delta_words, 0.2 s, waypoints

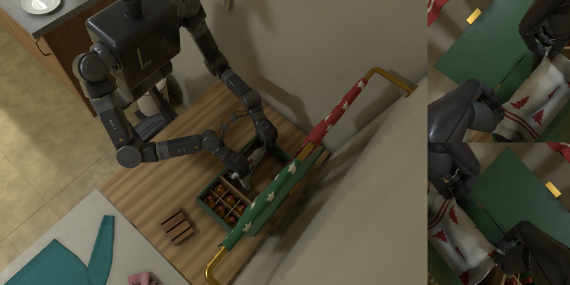R 193 1152 397, 22 95 -20, 88 -28 -38, 0, tips 15 45 122, 16 59 126, 5 57 125, -13 52 122, -27 54 109. L 302 1149 519, 22 95 -20, -49 29 83, 0, tips 16 -45 121, 19 -60 125, 3 -55 124, -13 -52 122, -28 -54 109. Base. Camera 2052, 6 91 41, 100 -7 0

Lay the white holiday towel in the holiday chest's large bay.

R right 12 down 16 near 12 tipright 1t504526486i503479491m500490495r500500500l500500500 L right 11 down 16 near 12 tipright 1t504475486i501520492m501507497r500499500l500500500 B500500500
